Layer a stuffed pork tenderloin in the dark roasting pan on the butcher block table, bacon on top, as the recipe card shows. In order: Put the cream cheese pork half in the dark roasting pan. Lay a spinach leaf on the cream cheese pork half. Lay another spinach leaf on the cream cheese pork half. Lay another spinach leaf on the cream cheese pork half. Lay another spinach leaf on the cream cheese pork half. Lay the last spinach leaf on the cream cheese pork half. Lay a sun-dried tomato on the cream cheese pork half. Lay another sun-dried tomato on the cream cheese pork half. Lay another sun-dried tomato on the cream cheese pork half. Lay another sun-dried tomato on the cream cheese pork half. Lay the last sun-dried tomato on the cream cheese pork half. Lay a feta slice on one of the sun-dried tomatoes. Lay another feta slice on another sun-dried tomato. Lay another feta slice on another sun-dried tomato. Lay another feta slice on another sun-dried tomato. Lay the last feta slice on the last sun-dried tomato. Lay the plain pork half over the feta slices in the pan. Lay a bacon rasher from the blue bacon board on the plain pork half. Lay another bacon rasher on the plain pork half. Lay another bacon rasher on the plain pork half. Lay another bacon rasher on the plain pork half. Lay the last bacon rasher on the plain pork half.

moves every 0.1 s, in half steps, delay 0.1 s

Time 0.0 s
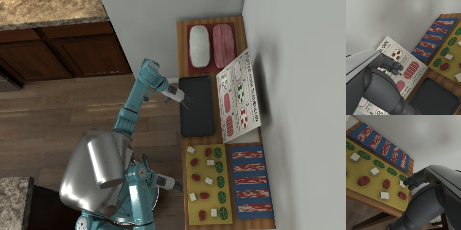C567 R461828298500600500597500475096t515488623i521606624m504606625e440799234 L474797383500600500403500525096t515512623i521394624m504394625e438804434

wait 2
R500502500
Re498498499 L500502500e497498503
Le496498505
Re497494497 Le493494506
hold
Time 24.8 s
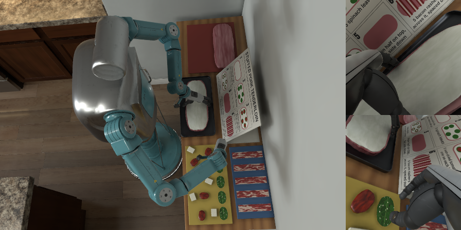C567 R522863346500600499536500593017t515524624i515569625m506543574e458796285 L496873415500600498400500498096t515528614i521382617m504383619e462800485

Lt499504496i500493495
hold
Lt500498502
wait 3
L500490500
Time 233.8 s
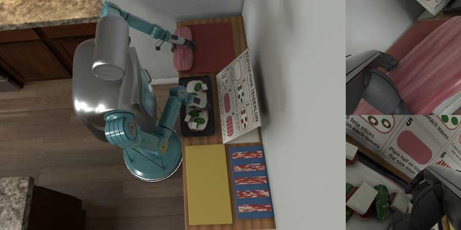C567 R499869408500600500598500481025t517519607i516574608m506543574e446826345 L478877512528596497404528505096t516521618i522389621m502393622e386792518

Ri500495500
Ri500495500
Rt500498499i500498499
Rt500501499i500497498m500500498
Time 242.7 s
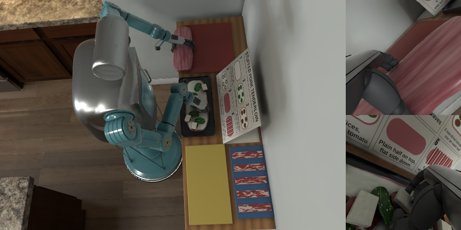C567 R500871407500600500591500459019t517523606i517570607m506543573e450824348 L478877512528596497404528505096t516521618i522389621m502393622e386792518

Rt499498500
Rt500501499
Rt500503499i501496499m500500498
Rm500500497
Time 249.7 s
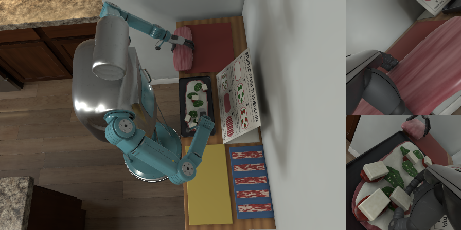C567 R501870390500600500500500600016t517525607i517567608m507545563e478795305 L478877512528596497404528505096t516521618i522389621m502393622e385792518

R496502500
R498504500
R500504500
hold
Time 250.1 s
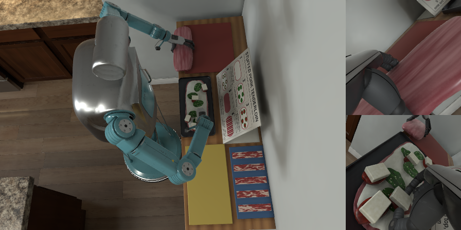C567 R500870391500600500500500600016t517525607i517567608m507545563e478795306 L478877512528596497404528505096t516521618i522389621m502393622e386792518

hold
R504504496
R510504494
R516502492
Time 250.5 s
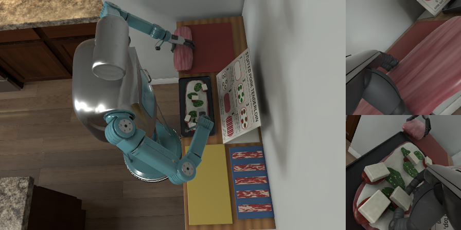C567 R501871391500600500500500600016t517525607i517567608m507545563e478795306 L478877512528596497404528505096t516521618i522389621m502393622e386792518

R516502492
R510500494
R504494498
R500488498
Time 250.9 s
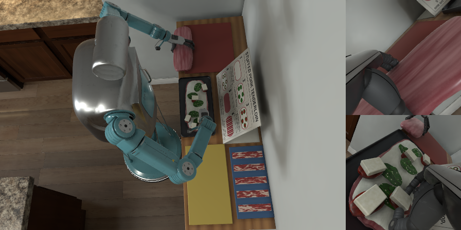C567 R503870390500600500500500600016t517525607i517567608m507545563e479794306 L478877512528596497404528505096t516521618i522389621m502393622e386792518

R498484500
R494490500
R488496502
hold
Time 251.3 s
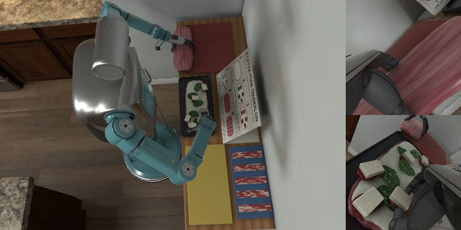C567 R502868390500600500500500600016t517525607i517567608m507545563e478794305 L478877512528596497404528505096t516521618i522389621m502393622e386792518

R496500500
hold
hold
R492500504
R488500508
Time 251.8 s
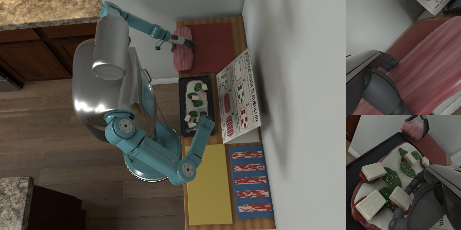C567 R501868390500600500500500600016t517525607i517567608m507545563e478794304 L478877512528596497404528505096t516521618i522389621m502393622e386792518

R490504506
R496508502
R498510500
R498508500
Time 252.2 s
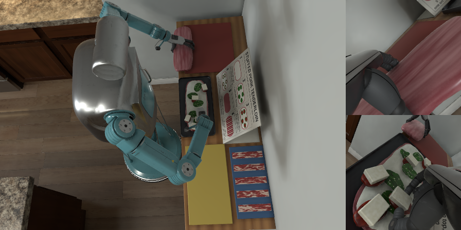C567 R500870391500600500500500600016t517525607i517567608m507545563e478795305 L478877512528596497404528505096t516521618i522389621m502393622e386792518

R500508500
R500506498
R500504498
hold
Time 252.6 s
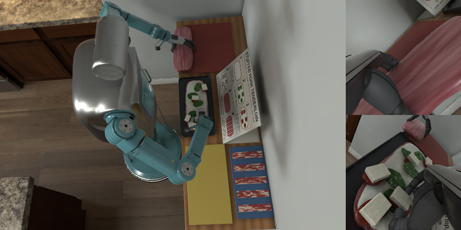C567 R500870391500600500500500600016t517525607i517567608m507545563e478795305 L478877512528596497404528505096t516521618i522389621m502393622e386792518

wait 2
R498504498t500504499i501494498
Rt500501499i500498499
Rt500499500i500501500
Rt500498500
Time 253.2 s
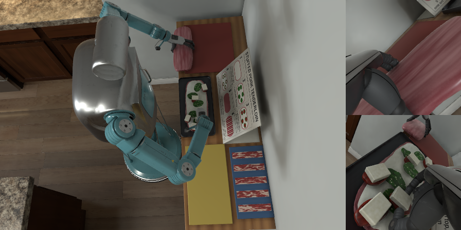C567 R500871391500600500500500600017t517525607i517568608m507545563e478795305 L478877512528596497404528505096t516521618i522389621m502393622e386792518

Rt500497500i500502500
Rt500497500i500503500
Rt499495500i499507500m500499502
Rm500499505
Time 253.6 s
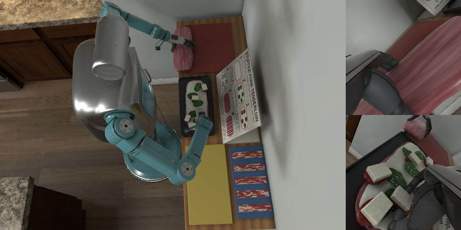C567 R499871391500600500500500600023t517521607i517572608m507545563e478795305 L478877512528596497404528505096t516521618i522389621m502393622e386792518

Rm500498507
Rm500499507
Rm500500506
hold
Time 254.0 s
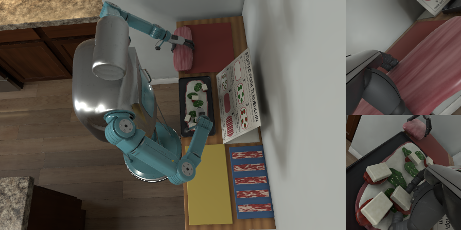C567 R499871391500600500500500600026t516518607i516576608m507543572e478795305 L478877512528596497404528505096t516521618i522389621m502393622e386792518

R500498500
R500486500m500500502
R500470500500502500500
R500462504500506500500e508482490
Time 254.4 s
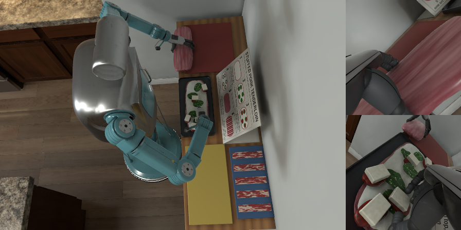C567 R500868391500600500500500600026t516518607i516576608m507543574e478794304 L478877512528596497404528505096t516521618i522389621m502393622e386792518

R498462510500512500500
R498476518500522500500
R496492524500532500500
R492500526500536500500
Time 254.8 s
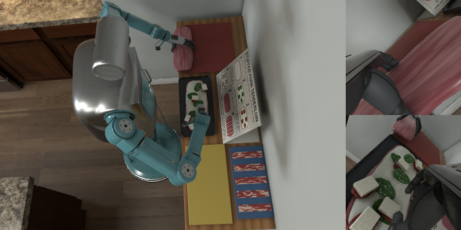C567 R499863394500600499512501599026t516518607i516576608m507543575e479793304 L478877512528596497404528505096t516521618i522389621m502393622e385792518

R494498526502538500500
R496498528502538500500
R496500526500538500500
R494502526500538500500
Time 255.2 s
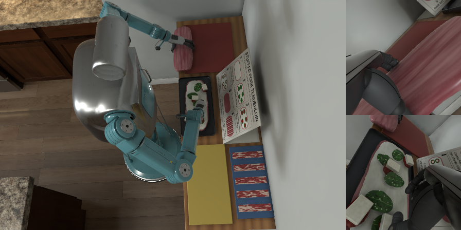C567 R498863400500600500542500591026t516518607i516576608m507543575e474802308 L478877512528596497404528505096t516521618i522389621m502393622e385792518

R494502526500538500500
R494500526500536498500
R494498528500536498500
R496498528500538500500
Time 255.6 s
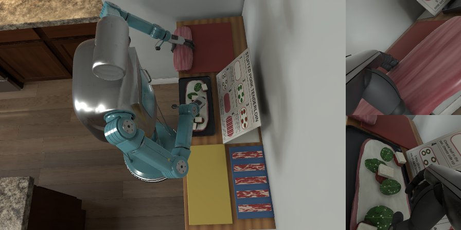C567 R497863406500600500565500576026t516518607i516576608m507543575e469810315 L478877512528596497404528505096t516521618i522389621m502393622e385792518

R496500526500538500500
R494500526500538498500e483524546
R494500526500536498500e483522550
R496500526500536500500e481522552
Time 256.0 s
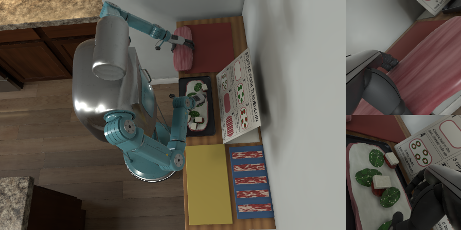C567 R496863411500600500584500555026t516518607i516576608m507543575e465816325 L478877512528596497404528505096t516521618i522389621m502393622e386792518

R494502526500538500500e479522556
R494500528500538498500
R494500528500536500500
R494500526500536500500
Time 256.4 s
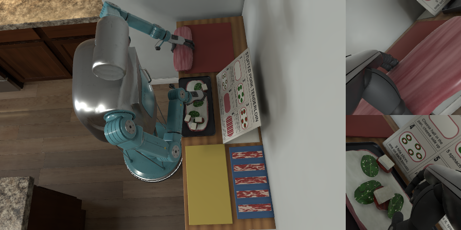C567 R495863417500600501595500530026t516518607i516576608m507543575e460820337 L478877512528596497404528505096t516521618i522389621m502393622e385792518

R494500526498536500500
R496498526498536500500
R496500524500534500500e493496554
R496500514500522498500e502494532
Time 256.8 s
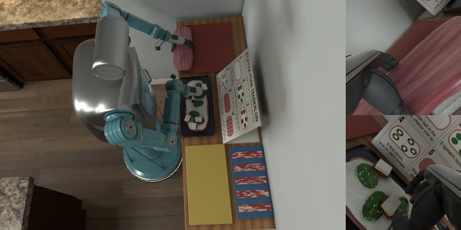C567 R494863423499600500600501504026t516518607i516576608m507543575e457821349 L478877512528596497404528505096t516521618i522389621m502393622e386792518

hold
hold
hold
R500512500500506500500e506496504
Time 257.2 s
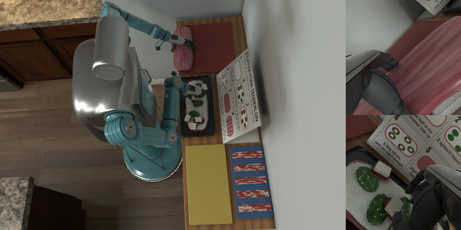C567 R493863423500600500600500500026t516518607i516576608m507543575e457820351 L478877512528596497404528505096t516521618i522389621m502393622e385792518

R502524500500510500500e512492506
R502526500500508500500e514492504
R500520500e512494500
R500514500e510494498
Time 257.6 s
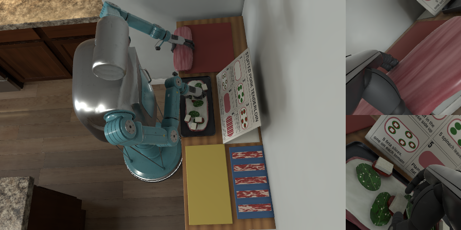C567 R494868423500600500600500495026t516518607i516576608m507543575e460819351 L478877512528596497404528505096t516521618i522389621m502393622e385792518

R500510498e508494498
R500506498e506496498
hold
hold
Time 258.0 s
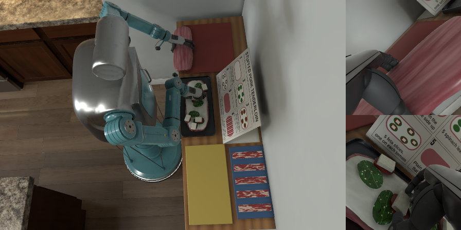C567 R494869423500600500600500495026t516518607i516576608m507543575e461818351 L478877512528596497404528505096t516521618i522389621m502393622e386792518

hold
Rt501505500i501495500
hold
Ri501495500
Ri500495500
Rt500498499i500499499m500500499
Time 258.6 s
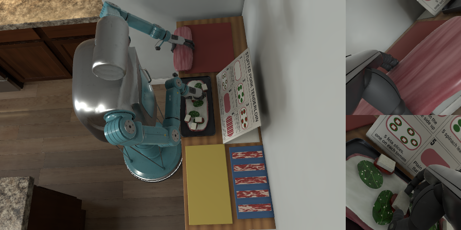C567 R494869423500600500600500495020t517522607i517570608m507543575e461818351 L478877512528596497404528505096t516521618i522389621m502393622e386792518

Rt499500499i500497499m500500498
Rt500504499i501496498m500500497
Rm500500497
Rt501506499i501494499m500500497
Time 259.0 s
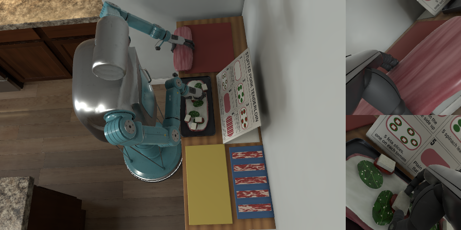C567 R494869423500600500600500495019t516522606i517569607m507543572e461818351 L478877512528596497404528505096t516521618i522389621m502393622e386792518

Rm500500497
Rt501506498m500500497
Ri501494498m500500497
R500496500m500500497
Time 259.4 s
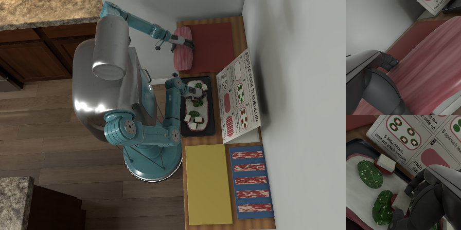C567 R494869423500600500600500495019t517523607i517569608m507543568e461818351 L478877512528596497404528505096t516521618i522389621m502393622e386792518

R500488500
R500478498t500505498m500500497
R498470496
R498470482
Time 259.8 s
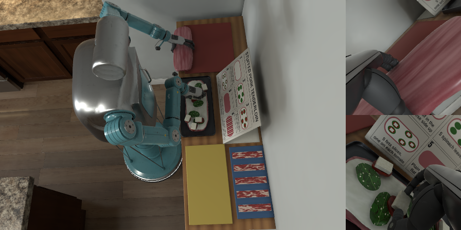C567 R494866423500600500600500495019t517523607i517569608m507543565e461818351 L478877512528596497404528505096t516521618i522389621m502393622e386792518

R497482458500502500500m500501498
R495492434
R493498420500504500500e499506424
R493500414e499502418
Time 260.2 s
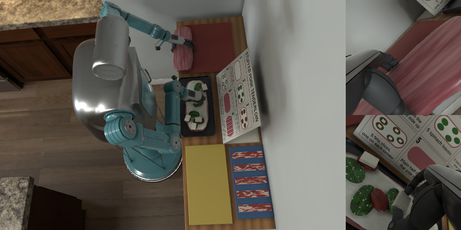C567 R493862411500600500600500493019t517523607i517569608m507544563e462819339 L478877512528596497404528505096t516521618i522389621m502393622e386792518

R493500412500504502500e495500418
R495500412e489496418
R495500414498504500500e487492420
R493502422e487488428
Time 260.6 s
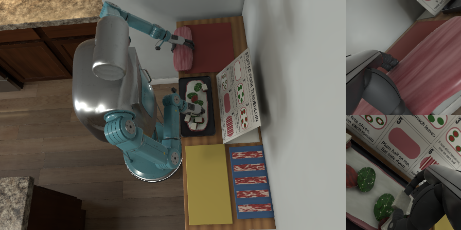C567 R491862392500600500600500491019t517523607i517569608m507544563e460818321 L478877512528596497404528505096t516521618i522389621m502393622e386792518

R495502434500502500500
R497508452500502500500
R498518472
R498522490
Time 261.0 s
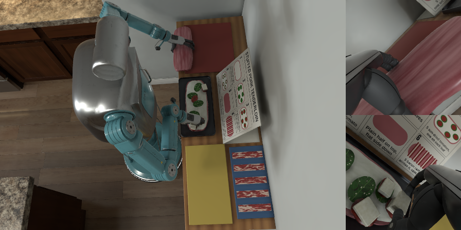C567 R491864382500600500599500490019t517523607i517569608m507544563e457816311 L478877512528596497404528505096t516521618i522389621m502393622e386792518

R498520498
R500512500
hold
hold
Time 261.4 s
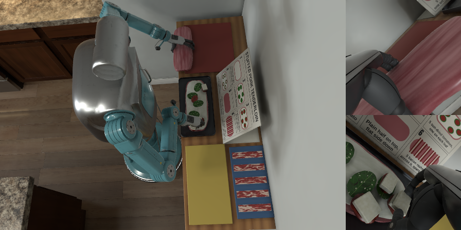C567 R491867381500600500599500490019t517523607i517569608m507544563e456817311 L478877512528596497404528505096t516521618i522389621m502393622e386792518

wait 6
Rt500504499i501495499
Rt500501500i500498500
Rt500499500i500501500
Rt500498500i500501500
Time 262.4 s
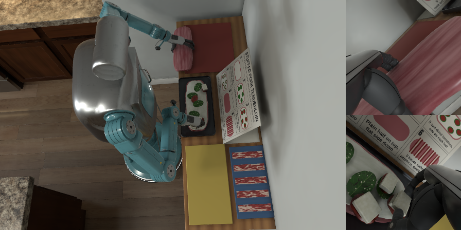C567 R491867381500600500599500490021t517522607i517570608m507544563e456817311 L478877512528596497404528505096t516521618i522389621m502393622e386792518

Rt500498500i500502500
Rt500497500i500502500
Rt499495500i499506500m500500502
Rt499496500m500499506
Rt499499499m500500507
